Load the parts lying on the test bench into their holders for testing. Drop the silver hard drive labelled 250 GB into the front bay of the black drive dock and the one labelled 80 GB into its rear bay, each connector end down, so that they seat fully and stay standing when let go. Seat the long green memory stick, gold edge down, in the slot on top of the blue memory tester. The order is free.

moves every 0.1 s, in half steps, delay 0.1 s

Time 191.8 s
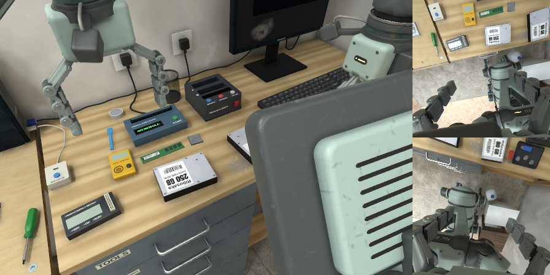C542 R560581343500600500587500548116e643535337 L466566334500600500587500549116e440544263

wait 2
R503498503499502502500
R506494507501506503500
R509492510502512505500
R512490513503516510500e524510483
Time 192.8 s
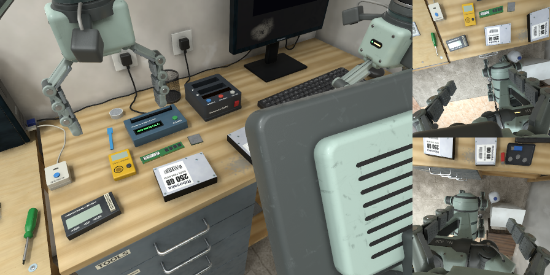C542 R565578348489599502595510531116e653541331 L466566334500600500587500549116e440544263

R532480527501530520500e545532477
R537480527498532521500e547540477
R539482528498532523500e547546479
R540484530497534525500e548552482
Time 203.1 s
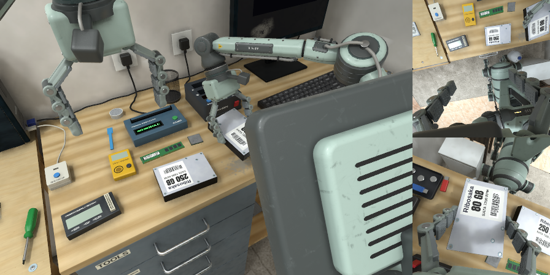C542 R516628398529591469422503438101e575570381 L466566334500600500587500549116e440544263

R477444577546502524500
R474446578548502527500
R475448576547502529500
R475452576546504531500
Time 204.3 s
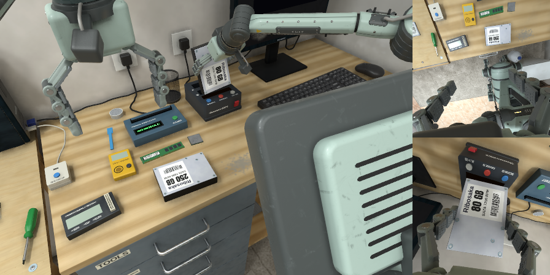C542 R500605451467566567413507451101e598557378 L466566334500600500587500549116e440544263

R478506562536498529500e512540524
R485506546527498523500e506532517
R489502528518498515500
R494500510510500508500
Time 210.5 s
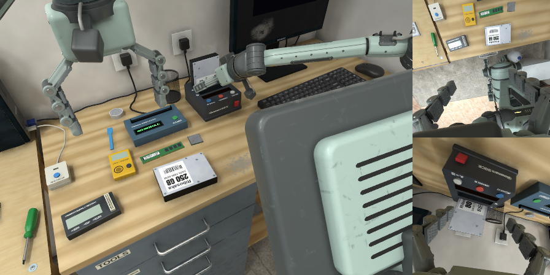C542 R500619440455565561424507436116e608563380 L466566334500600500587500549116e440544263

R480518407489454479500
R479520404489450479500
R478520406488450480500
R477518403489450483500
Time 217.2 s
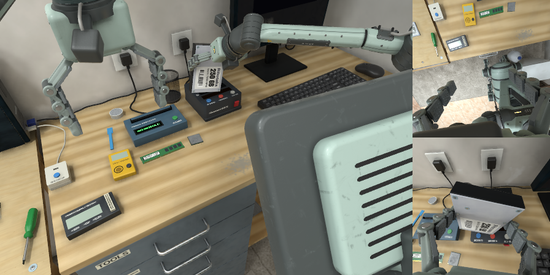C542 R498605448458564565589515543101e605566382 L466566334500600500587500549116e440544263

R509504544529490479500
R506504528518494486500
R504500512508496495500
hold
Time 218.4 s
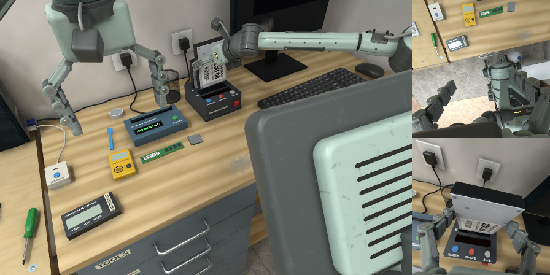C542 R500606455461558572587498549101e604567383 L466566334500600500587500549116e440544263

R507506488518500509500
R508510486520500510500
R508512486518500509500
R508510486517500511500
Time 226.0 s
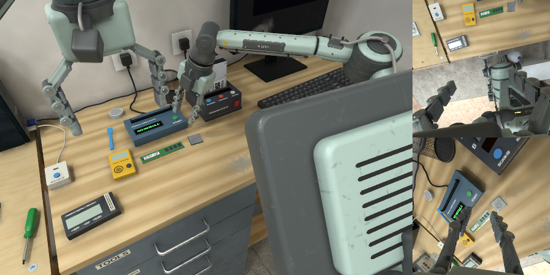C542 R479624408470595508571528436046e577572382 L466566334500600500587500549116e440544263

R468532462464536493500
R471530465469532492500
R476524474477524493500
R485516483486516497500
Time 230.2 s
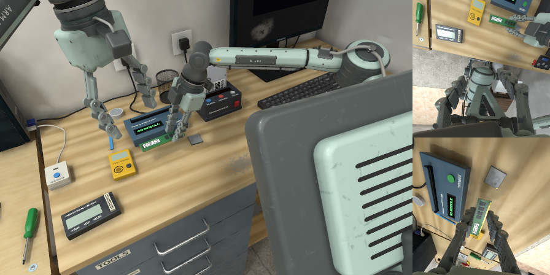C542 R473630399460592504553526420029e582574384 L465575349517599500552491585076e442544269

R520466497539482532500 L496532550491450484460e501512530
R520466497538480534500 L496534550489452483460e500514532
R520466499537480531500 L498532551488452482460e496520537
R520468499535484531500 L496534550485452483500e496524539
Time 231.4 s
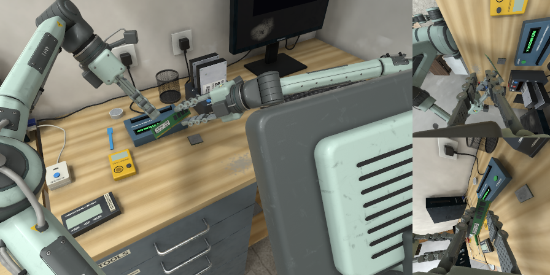C542 R482614398418549531540586468029e617576384 L464599383554584503446532578022e445561300

L502534544478464485500
L502526533483472489500
L501518520490482494500
L501508509495490496500
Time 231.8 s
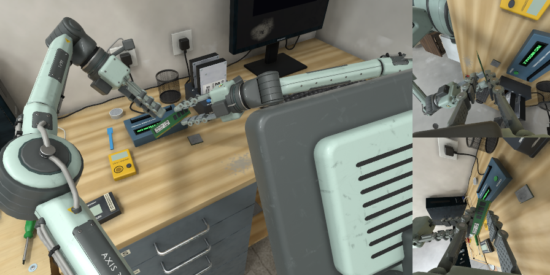C542 R482614398418549531539586468029e617576384 L464606391561579503434548558022e448567307

hold
hold
hold
L508502501499494504500e501484492
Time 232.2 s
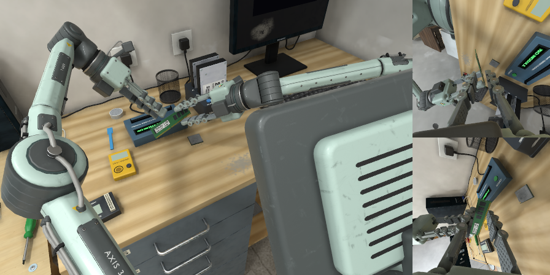C542 R482614398418549531539586468029e617576384 L464607393562578504433551554022e448568308

L517508500493488506500
L524514499493486506500
L524520499495488502500e484498481
L520520499497494501500e485506488
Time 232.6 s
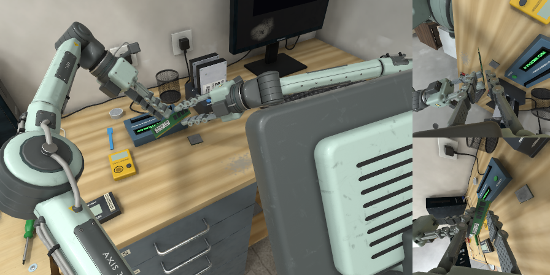C542 R482614398418549531539586468029e617576384 L468609393559581506427550546022e446565305

L515516501
L508508501
hold
hold
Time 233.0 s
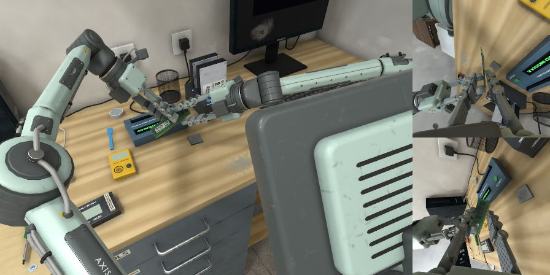C542 R482614398418549531539586468029e617576384 L471612393558581507426550545022e446565304

L498500499500500500478
hold
L500500500
hold
hold
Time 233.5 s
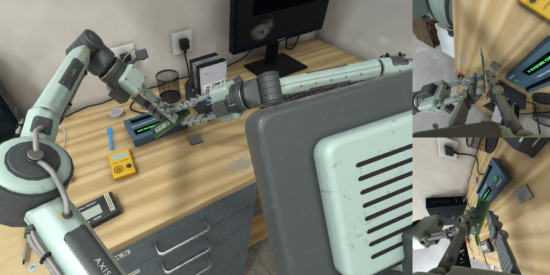C542 R482614398418549531539586468029e617576384 L471612393558581507426550545013e445566304

hold
hold
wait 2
R500502500500500500500
hold
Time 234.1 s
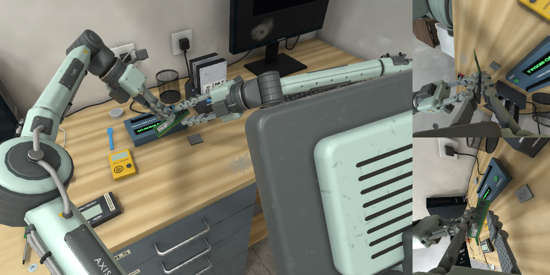C542 R482614398418548531539586468029e617576384 L471612393558581507426550545002e445566304

hold
R498502499500500500521
hold
hold
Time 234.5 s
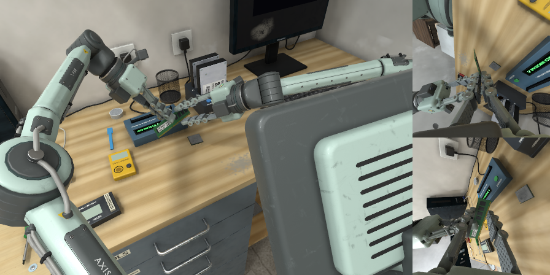C542 R482614398418548531539587469029e617576384 L471612393558581507426550545002e445566304

hold
hold
hold
hold
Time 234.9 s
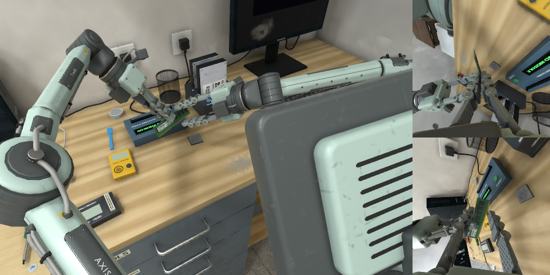C542 R482615398418548531539587469048e617576384 L471612393558581507426550545002e446565304

hold
R504498500 L493502506504502501500
R510494497 L487506517510504506500
R515490495 L477510532518510513500
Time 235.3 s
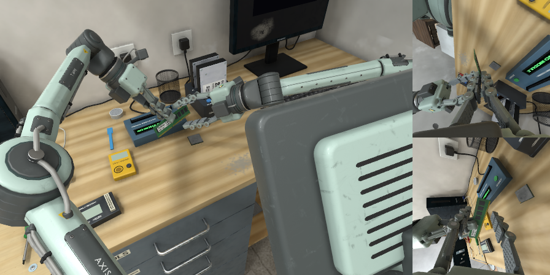C542 R483614398418548531539587469050e618576384 L470612394558581508426548547002e446566305

R517488494 L466514549527518519500
R515492495 L457518561533522526500
L455520566537526531500
L457520567536526533500
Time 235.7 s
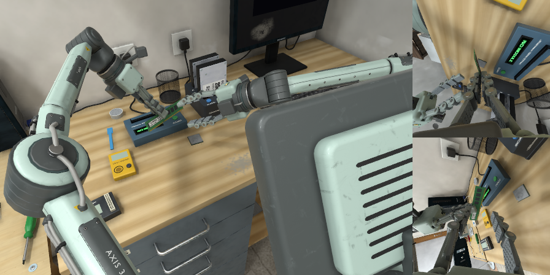C542 R486612397418548531539587469050e621576383 L462616405546587518428524565002e450570311

L459524568536526535500
L460530566534528534500
L461534562529526535500
L467532552525520531500
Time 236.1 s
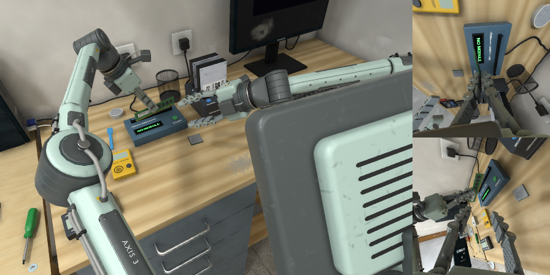C542 R486612397418548531539587469050e621576383 L453621419529590533443489581002e455575317

L477524538517514522500
L487514523510510512500
L495506509504504506500
hold
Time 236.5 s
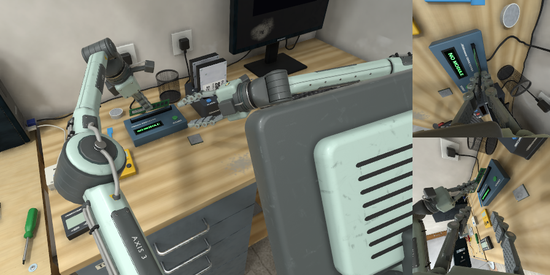C542 R486612397418548531539587469050e621576383 L449626426520589540454473584002e456577319

hold
hold
L504504501
L504508501
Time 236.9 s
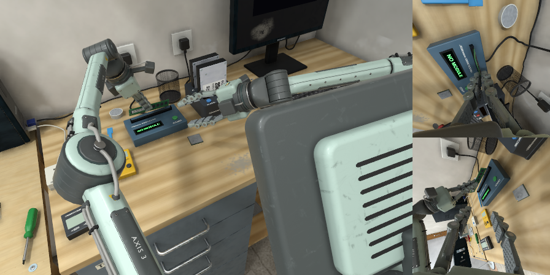C542 R486612397418548531539587469050e621576383 L449626426520589540453472584002e456577319

L504510501
L502510501
L504506501
L504502501
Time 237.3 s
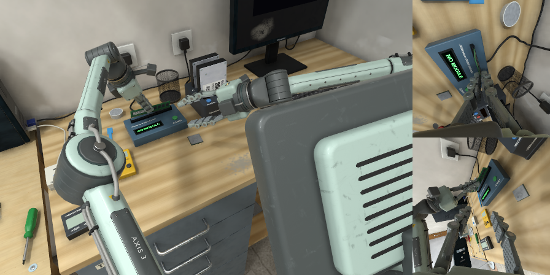C542 R486612397418548531539587469050e621576383 L449628427520589540453472584002e455578319

L502504501504500495500
L498506499505502491500e488500491
L498508499505502493500
L500508500
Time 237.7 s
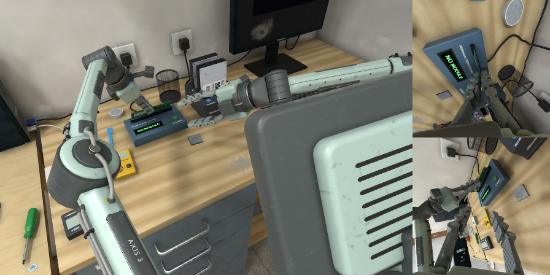C542 R486613397418548531539587469050e621576383 L449629427524587543453472584002e453578317

hold
hold
hold
L501504498
L501504496
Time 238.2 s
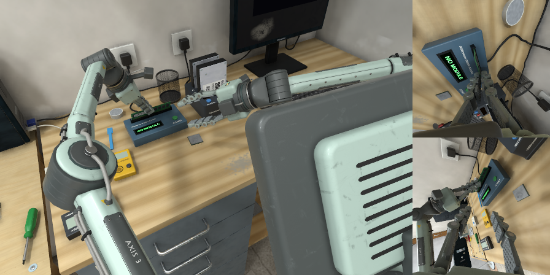C542 R486612397418548531539587469050e621576383 L449630426524587543453471583002e452578317

L502502494
L502502494
L501504496498504499500
hold
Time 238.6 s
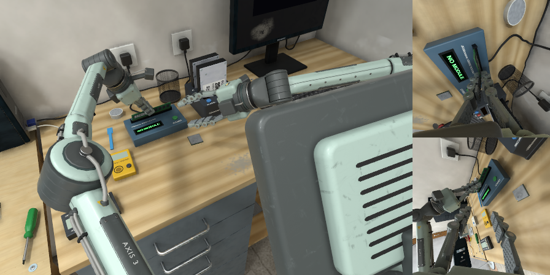C542 R486612397418548531539587469050e621576383 L450630426524587543453471583002e452577316

L501504498498500499500
L501506498498496499500
L501508498498498499500
L500510500497502501500
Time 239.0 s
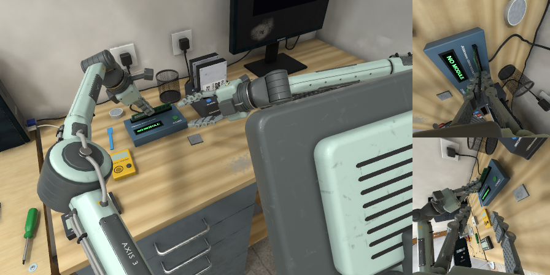C542 R486612397418548531539587469050e621576383 L450630426524587544452472583002e451577315

L500512500497504501500
L500514500
hold
hold
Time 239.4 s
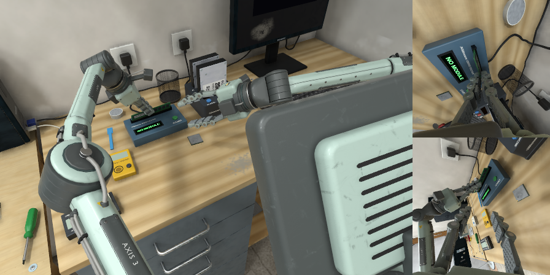C542 R486612397418548531539587469050e621576383 L449631426525587544454471584002e452578316

hold
L501512503494500498500
L501512503491500496500
L500514504491500496500
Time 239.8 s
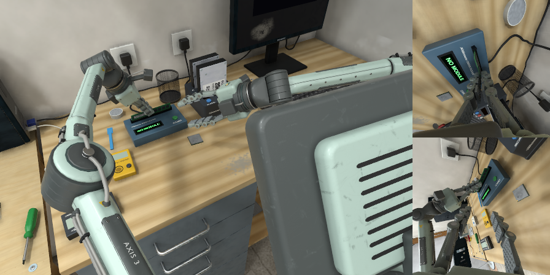C542 R486612396418548531539587469050e621576383 L449631426526587542453473584002e454580319

L501514503493498497500
L501510503
L502508501496500499514
L502506501498500499508
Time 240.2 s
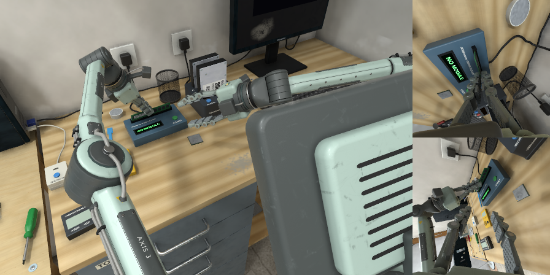C542 R486612397418548531539587469050e621576383 L449631426527588539452477585002e457582322

hold
hold
L498496499
L499484502
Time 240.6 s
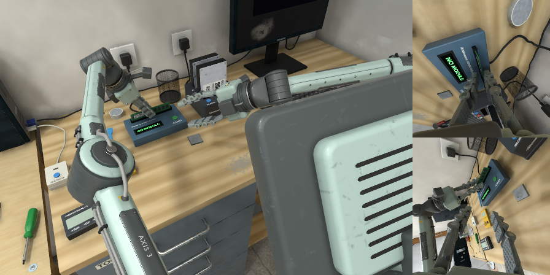C542 R486612397418548531539587469050e621576383 L449631426528588538452478585014e457582322

L499472502
L503468503501500503500
L506472507503500503500
L511484511505500504500
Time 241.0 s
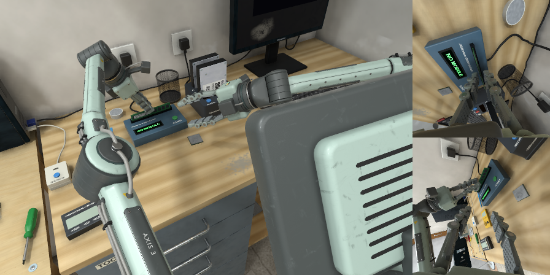C542 R486612397418548531539587469050e621576383 L449626427527588539453477585014e460581323

L512496509507500505500
L507500503506500502500
hold
hold
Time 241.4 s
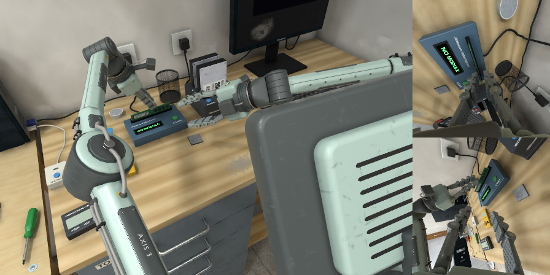C542 R486612397418548531539587469050e621576383 L451624428525587542453472584014e457578320

L502500501500502500486
hold
L500502500500500500500
hold
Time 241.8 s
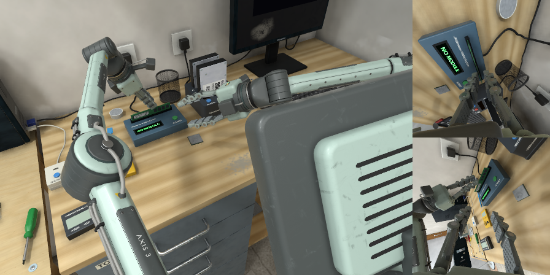C542 R486612397418548531539587469050e621576383 L452624428525587542454472584014e457578320

hold
hold
hold
L500506500
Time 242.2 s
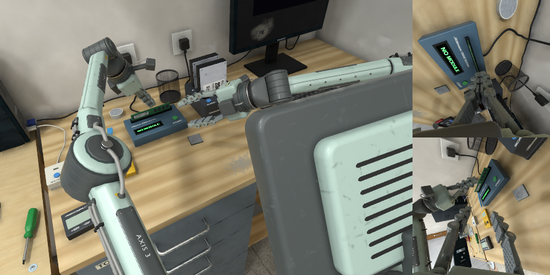C542 R486612397418548531539587469050e621576383 L451625428525587542454472584000e457578320

L500512500
L499518502
L499518504
L499520504
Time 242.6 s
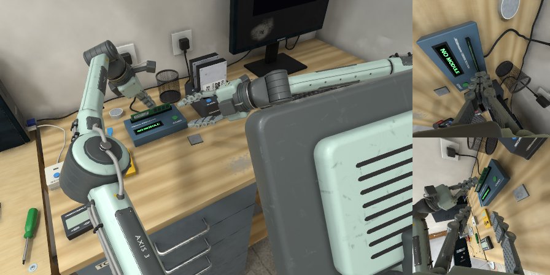C542 R486612397418548531539587469050e621576383 L451627429525587543453472584000e457579320

L499526504
L499528502
hold
hold
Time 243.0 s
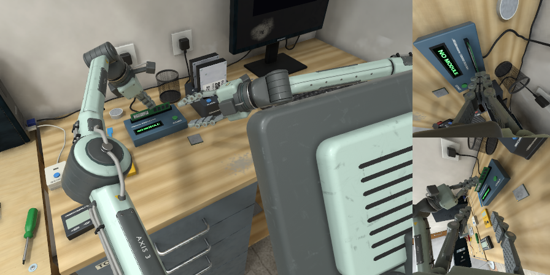C542 R486612396418548531539587469050e621576383 L451627429525586544453471584000e457580320

hold
L500516500
L500506500497500501530
L500496500
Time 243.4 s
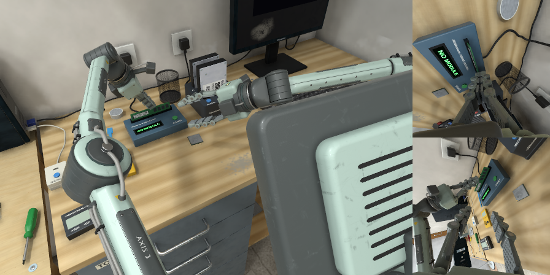C542 R486612396418548531539587469050e621576383 L451627429525587543453471584000e457580321

L501486498498500499540
L501468487498500499540
L500452472500500500540
L499442452500500500540
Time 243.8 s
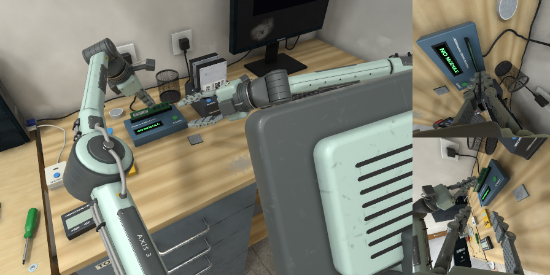C542 R486612397418548531539587469050e621576383 L451623427525587542453472584011e455575318

L498438439500500500540
R500500500 L500450444500500500529
L501464460e482464459
L502482479e495480481
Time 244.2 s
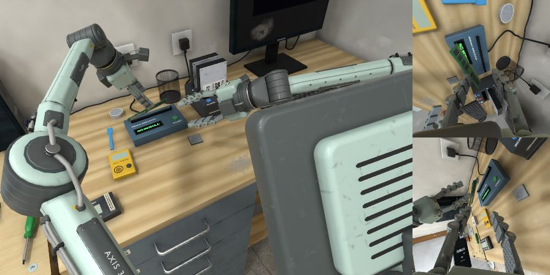C542 R486612397418548531539587469050e621576383 L451611416524587543453471584060e447564304

Le501494498
hold
hold
L500500500
